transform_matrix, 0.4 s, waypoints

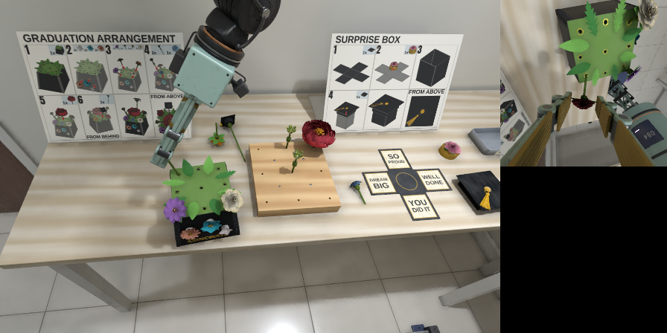R 703 -41 188, -50 21 -84, -75 -58 31, 53. Base. Camera 486 -419 671, 50 34 -80, 63 -77 6
matrix: 0.423 -0.754 -0.502 0.703 -0.786 -0.581 0.211 -0.041 -0.451 0.306 -0.839 0.188; gripper: 0.053
base: 0.000 0.000 0.000

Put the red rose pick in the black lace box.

matrix: 0.429 -0.755 -0.497 0.704 -0.786 -0.583 0.207 -0.053 -0.446 0.302 -0.843 0.168; gripper: 0.038
